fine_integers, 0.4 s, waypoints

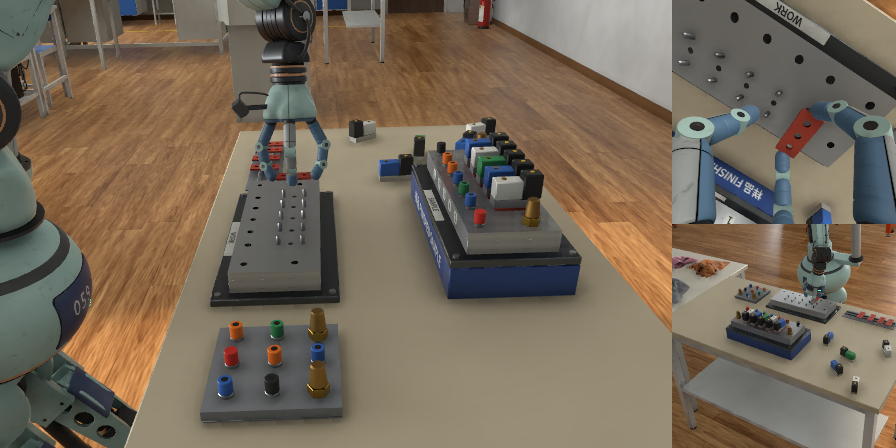R 386 157 914, -1 -22 -98, 6 97 -22, 63, tips 0 -37 146, 36 19 146, -36 19 146. Base. Camera 381 -812 1294, 7 89 -44, 100 -9 -2
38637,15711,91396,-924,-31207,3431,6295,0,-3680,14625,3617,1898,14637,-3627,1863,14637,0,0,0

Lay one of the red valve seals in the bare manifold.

38627,15713,90417,-922,-31170,3351,4866,0,-3736,14625,3131,1828,14552,-3241,1869,14633,0,-3,0
